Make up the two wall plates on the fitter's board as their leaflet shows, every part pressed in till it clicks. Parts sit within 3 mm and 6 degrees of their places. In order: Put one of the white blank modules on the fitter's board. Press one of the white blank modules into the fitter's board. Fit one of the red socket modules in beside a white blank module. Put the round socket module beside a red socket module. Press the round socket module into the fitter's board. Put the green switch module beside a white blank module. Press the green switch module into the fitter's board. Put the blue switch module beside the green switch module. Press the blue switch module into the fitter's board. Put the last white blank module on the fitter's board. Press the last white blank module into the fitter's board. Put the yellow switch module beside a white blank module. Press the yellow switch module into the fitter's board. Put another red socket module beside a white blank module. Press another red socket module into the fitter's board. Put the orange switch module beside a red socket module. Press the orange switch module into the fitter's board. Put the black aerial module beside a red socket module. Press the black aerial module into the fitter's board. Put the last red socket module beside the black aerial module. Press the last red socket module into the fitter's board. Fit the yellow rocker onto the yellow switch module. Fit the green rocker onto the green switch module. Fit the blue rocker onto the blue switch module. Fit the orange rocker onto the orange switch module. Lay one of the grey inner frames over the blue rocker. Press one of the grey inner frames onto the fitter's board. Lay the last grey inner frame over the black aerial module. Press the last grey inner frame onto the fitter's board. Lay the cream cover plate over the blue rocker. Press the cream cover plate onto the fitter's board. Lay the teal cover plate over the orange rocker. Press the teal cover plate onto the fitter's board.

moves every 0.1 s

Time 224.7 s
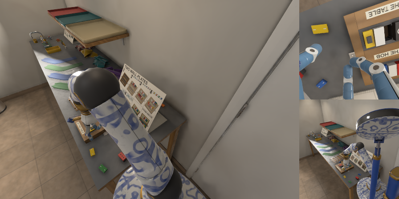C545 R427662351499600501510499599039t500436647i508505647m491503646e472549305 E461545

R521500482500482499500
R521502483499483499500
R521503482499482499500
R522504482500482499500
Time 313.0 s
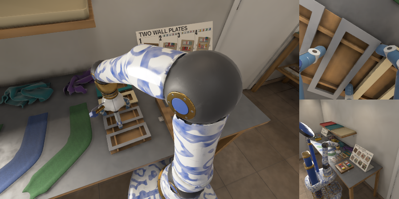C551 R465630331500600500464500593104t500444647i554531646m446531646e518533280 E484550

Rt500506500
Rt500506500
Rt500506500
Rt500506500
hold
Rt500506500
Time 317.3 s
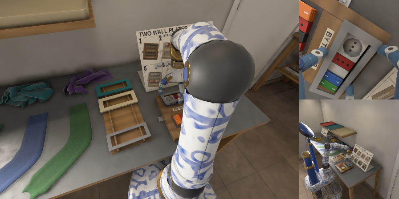C551 R531620356504598482469518593102t500449647i554533646m446533646e526534289 E484550

hold
R499502499500500499500
R499505499501500498500
hold
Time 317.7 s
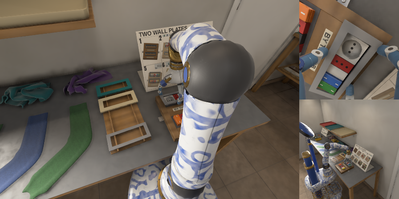C551 R531622355505598483469518593102t500449647i554533646m446533646e526534289 E484550

R500501499
R501500499
R501500498
R501500498503500501500
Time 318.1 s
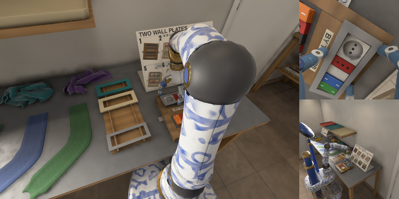C551 R531622355505599484469517594102t500449647i554534646m446533646e526533288 E484550

R501500498505500502500
R501500498506500502500
R500500499507500502500
R500500498507500502500
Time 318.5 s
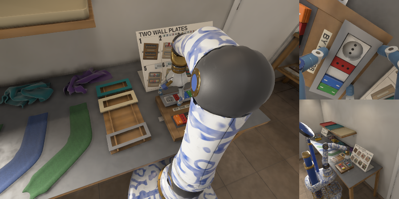C551 R531622355502600494469506595102t500449647i554534646m446534646e528532282 E484550

R501501498506500502500
R501501500504500501500
R500501500
R500502500
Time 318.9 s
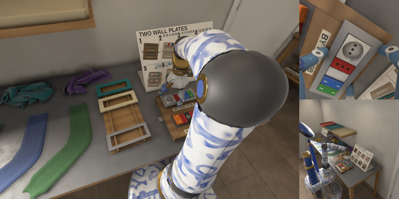C551 R531623354501600499469502595103t500449647i554534646m446534646e529532279 E484550

R500502501
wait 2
R500500500
hold
Rt500503500i500498500m500498500
Rt500501500i500499500m500499500
Rt500499500i501500500m499500500
Rt500499500i501501500m499501500
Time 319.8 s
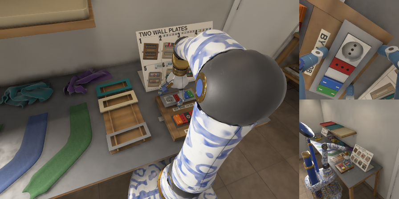C551 R531623355501600499469502595103t500448647i554534646m446534646e529532279 E484550

Rt500498500i502501500m498501500
Rt500498500i503502500m497502500
hold
Rm499500500
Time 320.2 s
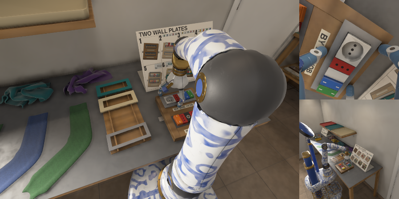C551 R531623355501600499469502595109t500446647i557536646m443536646e529532279 E484550

Rt500496500i500499500m501498500
Rt500495500
R500499500
R500496500
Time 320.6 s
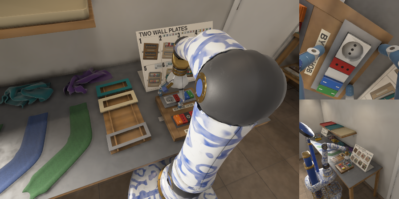C551 R531623355501600499469502595111t500441647i557535646m444534646e529532279 E484550

R500493500501500500500t500497499i499498500
R500491499t500496499m500499500
R502491500501501501500
R510494505t500498500i499499500m500498500
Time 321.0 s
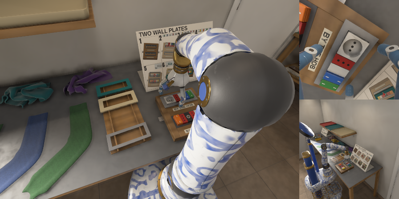C551 R532619355500600500470500595112t500437647i556533646m444533646e529531277 E484550

R517498508t500498500
R512500505
R504500501
R501500500
hold
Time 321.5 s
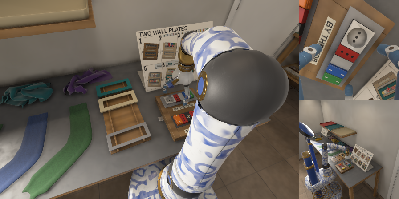C551 R536619357500600500470500595113t500436647i555533646m444532646e529532279 E484550

Rt500512500i491494500m509495500
Rt500519500i484490501m517491501
hold
Ri491494500
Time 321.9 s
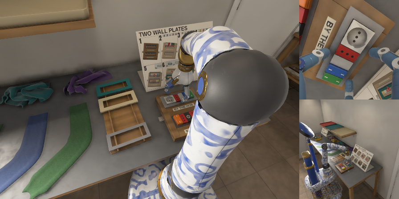C551 R536619357500600500470500595079t500454647i542524647m458524647e529532279 E484550

Rt500503500
hold
hold
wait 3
R500505500
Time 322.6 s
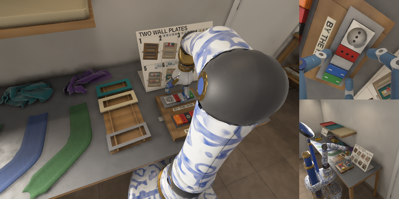C551 R536619357500600500470500595074t500455647i539522646m460523647e529532279 E484550

R500510500
R500509501
R500505500
R500504500m501499499
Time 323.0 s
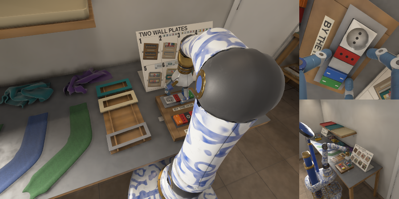C550 R536622357500600500470500595074t500455647i539522646m460523647e529532280 E484550

R500505500i499501501
Ri498501501m502499499
Ri498502502m503499500
Rm504499501
